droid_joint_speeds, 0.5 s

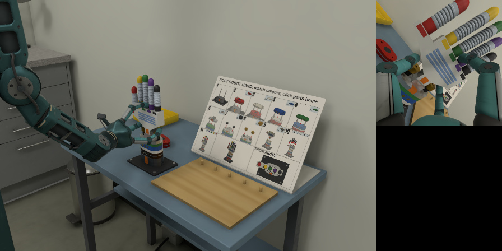R joints 25 -6 52 114 -51 -77, 469 -60 166, 97 -22 14, -26 -83 49, 91, tips 0 -54 153, 46 27 153, -46 27 153. Torso joints 824. Base. Camera -374 -760 590, 78 50 -38, 54 -84 -1

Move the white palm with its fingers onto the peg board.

[0.00, 0.00, 0.00, 0.00, 0.00, 0.00, 0.48, 0.000, 0.019, 0.002, -0.011, -0.006, 0.000, 0.014, -0.010, 0.000, 0.000, 0.000, 0.000, 0.000]
